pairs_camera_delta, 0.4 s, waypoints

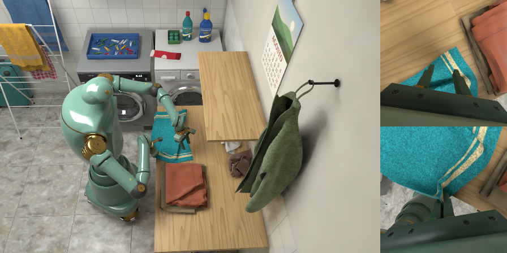R -228 177 1824, 16 44 88, 68 60 -42, 3. L -26 118 1827, 23 72 66, -56 65 -52, 46. Base. Camera 2450, 3 -60 -80

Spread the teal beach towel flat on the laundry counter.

R: position x=+0 y=+0 z=+0 rotation rx=+0.1 ry=+0.1 rz=+0.1 grip=-2 | L: position x=+20 y=+45 z=-13 rotation rx=-0.5 ry=-0.1 rz=-2.4 | base forward=+0 left=+0 turn_left=+0.0
